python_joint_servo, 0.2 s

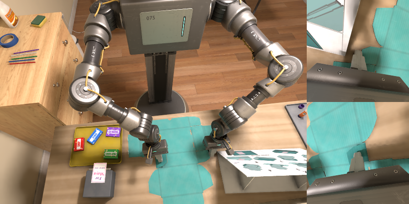R joints 86 14 -118 86 -43 -17 -19, 605 -74 873, 34 20 -92, 1 -98 -21, 0. L joints 88 23 -124 90 -42 -19 -23, 600 186 855, 34 -9 -93, 2 -99 10, 0. Torso joints 804. Base. Camera 793 -97 1775, -49 2 -87, 9 100 -3
right.servo_j([1.506, 0.242, -2.056, 1.498, -0.756, -0.289, -0.333])
right.gripper.move(0.000)
left.servo_j([1.530, 0.409, -2.157, 1.579, -0.740, -0.328, -0.409])
left.gripper.move(0.000)
torso.move(0.804)
base.move(0.000, 0.000, 0.000)

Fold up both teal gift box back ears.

right.servo_j([1.489, 0.234, -2.060, 1.476, -0.740, -0.290, -0.347])
left.servo_j([1.524, 0.404, -2.157, 1.567, -0.734, -0.324, -0.416])
